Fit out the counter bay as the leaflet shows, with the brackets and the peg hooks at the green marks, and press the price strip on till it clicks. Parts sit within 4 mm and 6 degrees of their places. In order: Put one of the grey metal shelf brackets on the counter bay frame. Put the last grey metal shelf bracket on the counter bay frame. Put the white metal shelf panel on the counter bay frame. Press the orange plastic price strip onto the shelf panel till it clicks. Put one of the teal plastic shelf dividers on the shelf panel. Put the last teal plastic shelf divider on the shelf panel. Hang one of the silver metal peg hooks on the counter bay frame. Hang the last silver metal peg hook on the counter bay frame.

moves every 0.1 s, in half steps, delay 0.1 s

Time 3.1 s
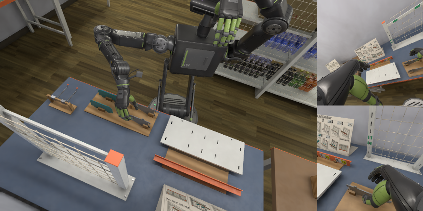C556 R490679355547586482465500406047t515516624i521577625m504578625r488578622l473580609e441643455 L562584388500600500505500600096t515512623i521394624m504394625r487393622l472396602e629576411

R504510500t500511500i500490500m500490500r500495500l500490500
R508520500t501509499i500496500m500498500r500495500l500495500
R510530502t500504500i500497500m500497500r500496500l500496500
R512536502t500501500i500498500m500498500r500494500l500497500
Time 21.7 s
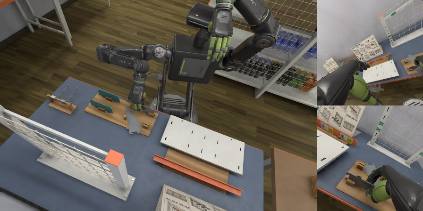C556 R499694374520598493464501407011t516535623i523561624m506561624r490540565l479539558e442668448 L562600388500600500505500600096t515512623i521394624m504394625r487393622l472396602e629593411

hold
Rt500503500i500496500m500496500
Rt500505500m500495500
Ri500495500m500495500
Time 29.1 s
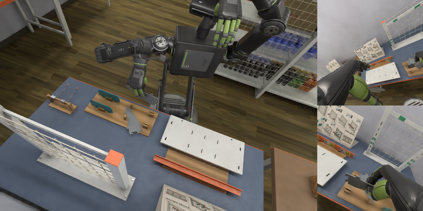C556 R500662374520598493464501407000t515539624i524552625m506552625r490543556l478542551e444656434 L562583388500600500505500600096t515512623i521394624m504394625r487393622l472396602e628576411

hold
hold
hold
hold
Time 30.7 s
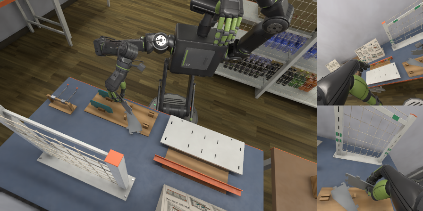C556 R470662362514597482425499434000t515539624i524552625m506552625r490543556l478542551e442652442 L562583388500600500505500600096t515512623i521394624m504394625r487393622l472396602e629575411

R444500481498528500500
R444498481498528500500
R444498481498530500500
R444498481498530502500
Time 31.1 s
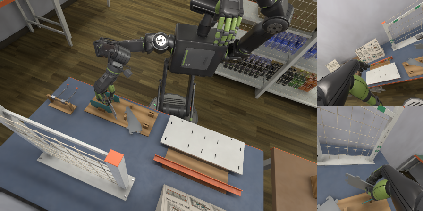C556 R457663358511597478412499452000t515539624i524552625m506552625r490543556l478542551e443654440 L562583388500600500505500600096t515512623i521394624m504394625r487393622l472396602e629575411

R444500479498528502500
R446502477498528500500
R446500477498528500500
R446496479498528502500t502519492m499492496
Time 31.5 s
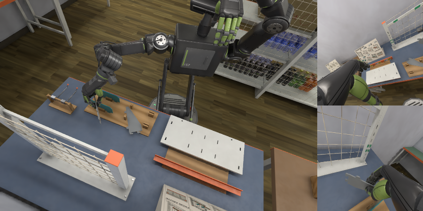C556 R444664353506597475404498472000t515539624i524552625m506552625r490543556l478542551e444656434 L562583388500600500505500600096t515512623i521394624m504394625r487393622l472396602e629575411

R446496479498528502500
R444496477498528500500
R444496477498528500500
R446496477498528502500
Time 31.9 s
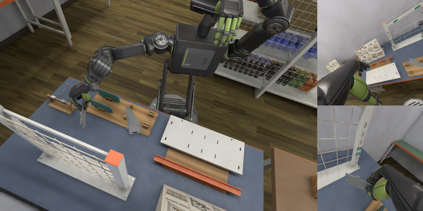C556 R433664348501597474400499490000t515539624i524552625m506552625r490543556l478542551e446657429 L562583388500600500505500600096t515512623i521394624m504394625r487393622l472396602e629575411

R446496477496530502500
R446496479496530502500
R444496479498528500500
R444494479498528500500
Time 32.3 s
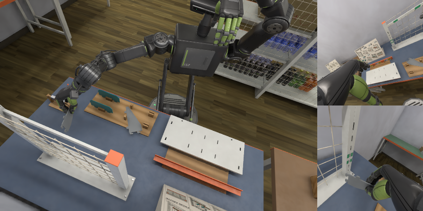C556 R418664343495596473401499515000t515539624i524552625m506552625r490543556l478542551e450657418 L562583387500600500505500600096t515512623i521394624m504394625r487393622l472396602e629575411

R448496481498526502500
R456496483498524502500
R466496487496518502500
R476498492498512502500
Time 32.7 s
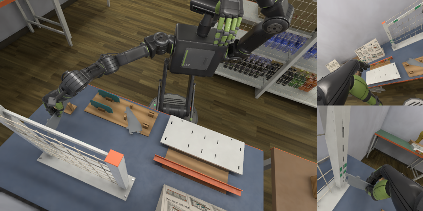C556 R409664339491596474405499531000t515539624i524552625m506552625r490543556l478542551e454654411 L562583387500600500505500600096t515512623i521394624m504394625r487393622l472396602e629575411

R488498498
R498494500498502502500
R502494502
hold
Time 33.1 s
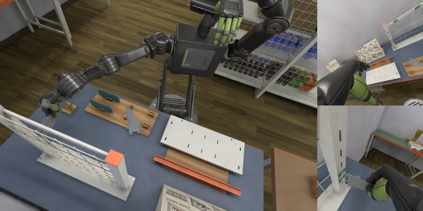C556 R406664338489596473406498534000t515539624i524552625m506552625r490543556l478542551e456653408 L562583387500600500505500600096t515512623i521394624m504394625r487393622l472396602e629575411

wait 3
R504496502500500500500
R504494504
hold
R502494504
Ri497489495
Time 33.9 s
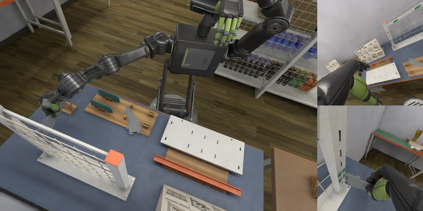C556 R406664338489596473406498534000t515539624i524552625m506552625r490543556l478542551e455653408 L562583387500600500505500600096t515512623i521394624m504394625r487393622l472396602e629575411

hold
hold
R502496500
R502496498
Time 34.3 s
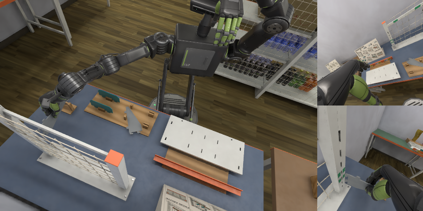C556 R406664338489596473406499534000t515539624i524551625m506552625r490543556l478542551e455653408 L562583387500600500505500600096t515512623i521394624m504394625r487393622l472396602e629575411

R502496494500502500500
R502496492
R502496492502502500500
R500496494502502500500
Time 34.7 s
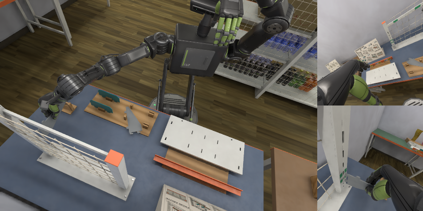C556 R406664337489596474407499536000t515539624i524551625m506552625r490543556l478542551e457652406 L562583387500600500505500600096t515512623i521394624m504394625r487393622l472396602e629575411

R500496494500502500500
hold
hold
R502496502
hold
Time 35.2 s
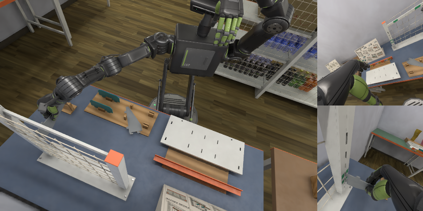C556 R406665335489596475407499537000t515539624i524551625m506552625r490543556l478542551e458651404 L562583387500600500505500600096t515512623i521394624m504394625r487393622l472396602e629575411

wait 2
R500494502
R496494502
R496494502500500500500
hold
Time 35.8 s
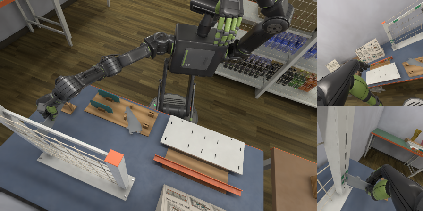C556 R405664335489596475407499537000t515539624i524551625m506552625r490543556l478542551e459650404 L562583387500600500505500600096t515512623i521394624m504394625r487393622l472396602e629575411

hold
R504496502
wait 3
Ri496488495m500491495
R504498500
R502496500
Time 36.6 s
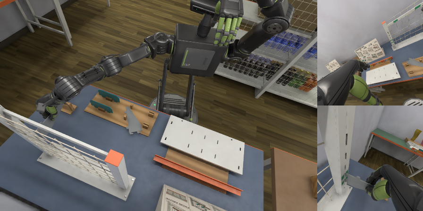C556 R405664335489596475407499537000t515539624i524551625m506552625r490543556l478542551e459650404 L562583387500600500505500600096t515512623i521394624m504394625r487393622l472396602e629575411

Ri497489495m498492496
hold
R502496500
hold
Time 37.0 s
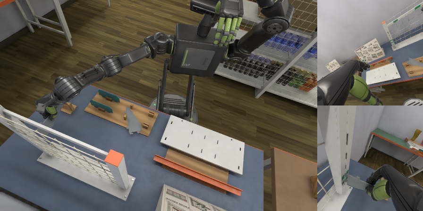C556 R405664335489596475407499537000t515539624i524551625m506552625r490543556l478542551e459650404 L562583387500600500505500600096t515512623i521394624m504394625r487393622l472396602e629575411

R502496498
R502496496
R502496502
Rt504520492m500491495
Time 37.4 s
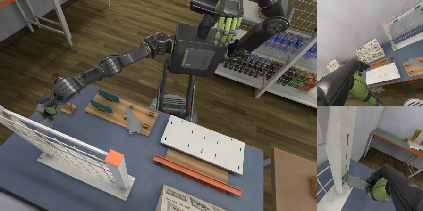C556 R405664335489596475407499537000t514539624i524551625m506552625r490543556l478542551e459650403 L562583388500600500506500600096t515512623i521394624m504394625r487393622l472396602e629575411

R502496502
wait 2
Rm499492496
hold
R504496500
R504496500500502498500
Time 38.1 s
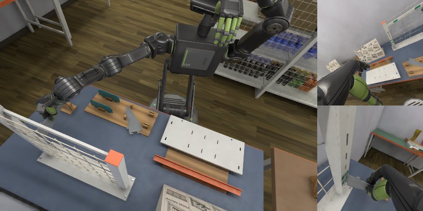C556 R405665335489596475407499537000t515539624i524551625m507552625r490543556l478542551e459650403 L562583387500600500505500600096t515512623i521394624m504394625r487393622l472396602e629575411

R502496498
R502496498498502500500
hold
R500496498
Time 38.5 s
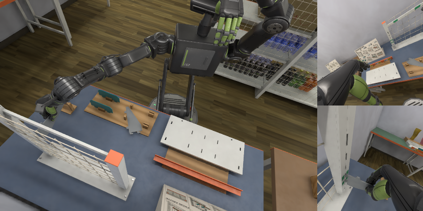C556 R405665335489596475408500538000t515539624i524551625m507552625r490543556l478542551e460650403 L562583388500600500505500600096t515512623i521394624m504394625r487393622l472396602e629575411

R500496496
hold
R502496500500500500500
hold
R502496500
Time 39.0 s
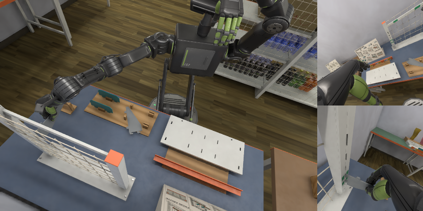C556 R405665335489596475408500538000t515539624i524551625m507552625r490543556l478542551e460649402 L562583388500600500505500600096t515512623i521394624m504394625r487393622l472396602e629575411

hold
Rt505520492
hold
hold
R504496500
R504494502
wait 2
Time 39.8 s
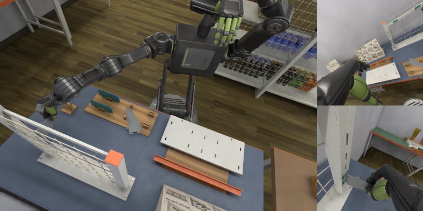C556 R405665335489596475408500538000t515539624i524551625m507552625r490543556l478542551e460650403 L562583387500600500505500600096t515512623i521394624m504394625r487393622l472396602e629575411

hold
hold
hold
R502496502
hold
hold
hold
R500496504
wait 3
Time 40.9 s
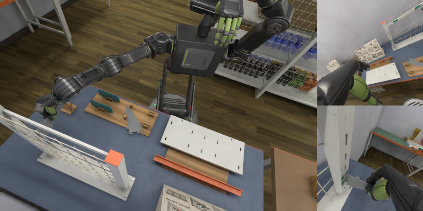C556 R405665335489596475408500538000t515539624i524551625m507552625r490543556l478542551e459650403 L562583387500600500505500600096t515512623i521394624m504394625r487393622l472396602e629575411

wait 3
R502496502
hold
R500496500
R500494496
R502494496
R502494496
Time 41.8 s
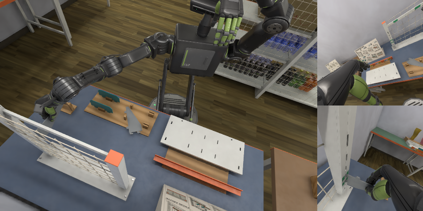C556 R404665334490596475408500538000t515539624i524551625m507552625r490543556l478542551e460649402 L562583387500600500505500600096t515512623i521394624m504394625r487393622l472396602e629575411

R500494496
R500494494
R500494496
R500494498
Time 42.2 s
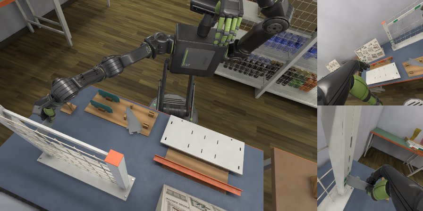C556 R404664333489596475408500538000t515539624i524551625m507552625r490543556l478542551e461648401 L562583387500600500505500600096t515512623i521394624m504394625r487393622l472396602e629575411

R500496500t505521491
R502496500
R502496498
hold
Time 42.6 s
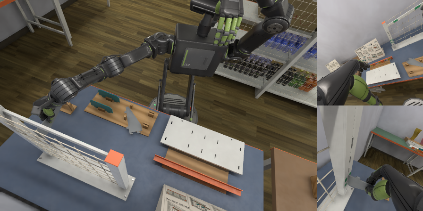C556 R403664332490596475408500538000t515539624i524551625m507552625r490543556l478542551e462647400 L562583388500600500505500600096t515512623i521394624m504394625r487393622l472396602e629575411

R502496502
hold
hold
hold
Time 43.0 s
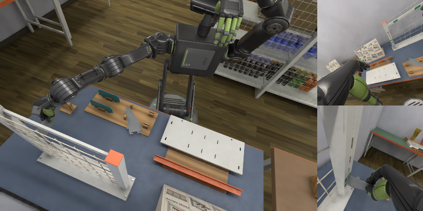C556 R403664333489596475408500538000t515539624i524551625m507552625r490543556l478542551e462647400 L562583387500600500505500600096t515512623i521394624m504394625r487393622l472396602e629575411

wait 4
R504498500
R504500500
R506502500
R504502500
R504502500
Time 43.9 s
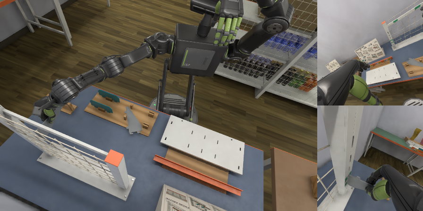C556 R404665332489596475408500538000t516539624i524551625m507552625r490543556l478542551e462648400 L562583387500600500505500600096t515512623i521394624m504394625r487393622l472396602e629575411

R504502500
R504502500
R502502500
R502502500
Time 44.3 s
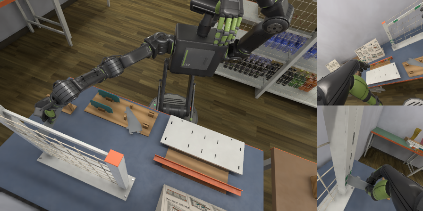C556 R404666332489596475408500538000t516539624i524551625m507552625r490543556l478542551e462649400 L562583387500600500505500600096t515512623i521394624m504394625r487393622l472396602e629575411

hold
R502500500
R502500500
hold
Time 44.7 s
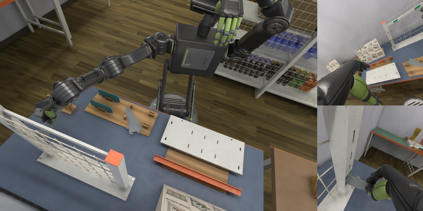C556 R404667332489596475408500538000t516539624i524551625m507552625r490543556l478542551e462649400 L562583388500600500505500600096t515512623i521394624m504394625r487393622l472396602e629575411

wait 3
R502500502
R504500506
R504498508
hold
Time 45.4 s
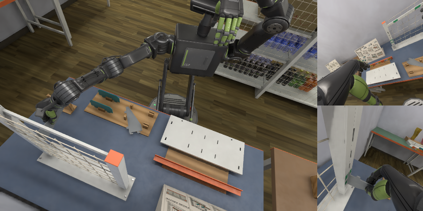C556 R404668333489596475408500538000t516539624i524551625m507552625r490543556l478542551e461650401 L562583387500600500505500600096t515512623i521394624m504394625r487393622l472396602e629575411

hold
R504496506
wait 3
R502496504t502511497i498494498m499496498
Rt499500500i500499500m500499500
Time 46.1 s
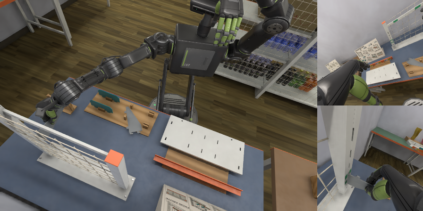C556 R404668333489596475408500538000t517539624i524552625m507552625r490543556l478542551e461650401 L562583387500600500505500600096t515512623i521394624m504394625r487393622l472396602e629575411

R502496502t500498500i500502500m500502500
Rt500496500i500504500m500504500
R502496502t500490500i500512500m500514500r500499502l500499501
Rt499483500i500516500m500518500r500497503l500498505
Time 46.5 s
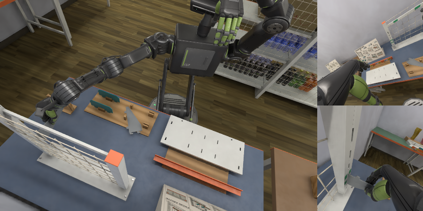C556 R404667333489596475408500538009t516534624i524557626m507558626r490543556l478541551e461650401 L562583388500600500506500600096t515512623i521394624m504394625r487393622l472396602e629575411

Rt499489500i500514500m500514500r500498506l500499504
R502496502m500506500r500499504l501498504
Rl501499504
R502496502r500500502l501499504
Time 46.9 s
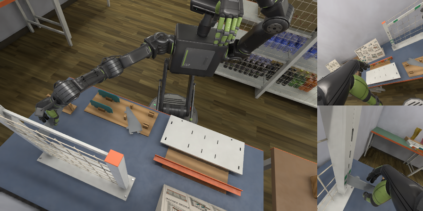C556 R404667333489596475408500538033t515522624i524570626m507571626r490540561l479539556e461650401 L562583387500600500505500600096t515512623i521394624m504394625r487393622l472396602e629575411

Rr500500502
Rr500500502l500500502
R502494502r500500502l500501502
R504482504r500500502
R506466508500500500500r500500502
R512446514500500498500
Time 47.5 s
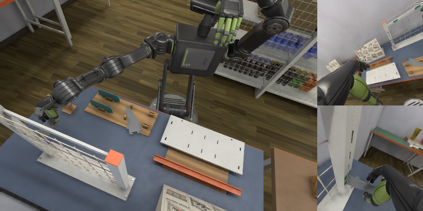C556 R404666333489596475408500538034t515522624i524571626m507571626r490540565l479539560e461649401 L562583387500600500505500600096t515512623i521394624m504394625r487393622l472396602e629575411

R522434518498498496500
R544440523496496488500
R564456523496494482500
R558474519498492482500
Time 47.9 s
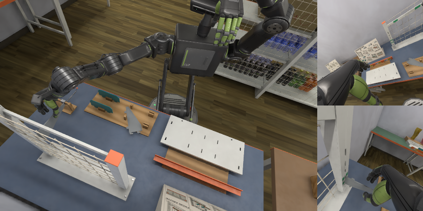C556 R411653337496596473407506536034t515522624i524571626m507571626r490540566l479540560e460645402 L562583387500600500505500600096t515512623i521394624m504394625r487393622l472396602e629575411

R542484511498494488500e482486522 Le496500500
R532492508498496490500e471466542
R530494512498496488500e473466540
R532494512498496486500e482472532
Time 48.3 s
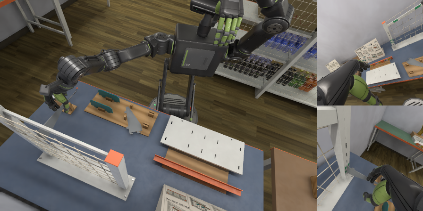C556 R420650339506596472407515532034t515522624i524571626m507571626r490540566l479540560e455640409 L562583387500600500505500600096t515512623i521394624m504394625r487393622l472396602e629575411

R546488515496496484500e481468536
R566482523494492478500e477462548
R580482531494490474500e477464552
R586484533494490472500e481472548
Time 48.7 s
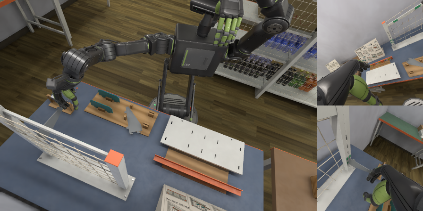C556 R432648343520593469408529527034t515522624i524571626m507571626r490540566l479540560e451633418 L562583387500600500505500600096t515512623i521394624m504394625r487393622l472396602e629575411

R588484531494490470500e485480542
R590482531494488470500e487486536
R592482529494488470500e490496528
R592484525494490470500e492504520
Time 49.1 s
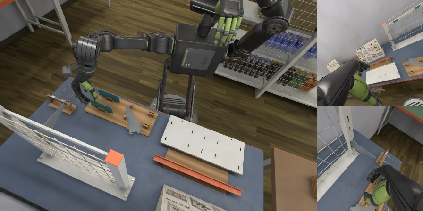C556 R452645349541585468415548519034t515522624i524571626m507571626r490540566l479540560e448630426 L562583388500600500505500600096t515512623i521394624m504394625r487393622l472396602e629575411

R592484521494490470500e494506514
R592482519494488470500
R586482521494488472500
R580482521494490476500
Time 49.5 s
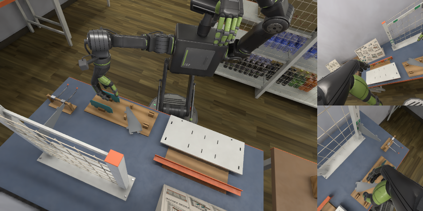C556 R473642354561573468426566510034t515522624i524571626m507571626r490540566l479540560e447631428 L562583388500600500505500600096t515512623i521394624m504394625r487393622l472396602e629575411

R566484517496492480500
R550486513496494484500
R530490508498496488500
R514496502
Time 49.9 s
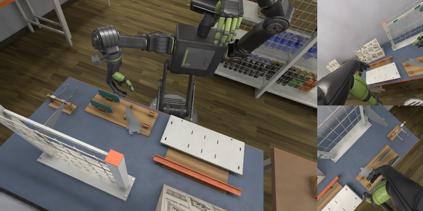C556 R485639358572563470435576505034t515522624i524571626m507571626r490540566l479540560e446632429 L562583388500600500505500600096t515512623i521394624m504394625r487393622l472396602e629575411

R504498500
hold
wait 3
R502498500
hold
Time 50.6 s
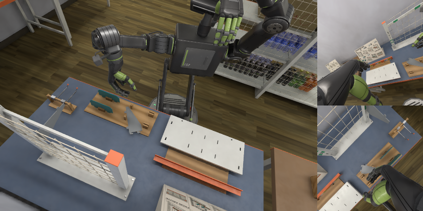C556 R486639358573562470436577504034t515522624i524571626m507571626r490540566l479540560e446632429 L562583388500600500505500600096t515512623i521394624m504394625r487393622l472396602e629575411

hold
B500500499
R502498500 B505501490
B512503474
R502500496 B520505457
R504500494500500500500 B527505445
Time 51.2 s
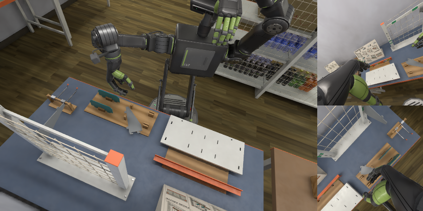C556 R483638359572562467437577506034t515522624i524571626m507571626r490540566l479540560e446632431 L560582387500600499509501600096t515512623i521394624m504394625r487393622l472396602e627575407

B531506438
R500500496 B531506437
B527505443
B522504454
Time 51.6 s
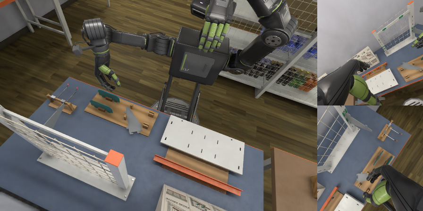C556 R466639364564562454439577519034t515522624i524571626m507571626r490540566l479540560e444632445 L547583375500600500529500596096t515512623i521394624m504394625r487393622l472396602e615575381

B514503469
B506501487
hold
hold
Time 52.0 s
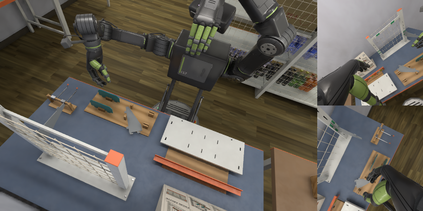C556 R459639368560562449441577524034t515522624i524571626m507571626r490540566l479540560e444632449 L541583373500600500536500593096t515512623i521394624m504394625r487393622l472396602e612575375

R502498500
hold
hold
hold
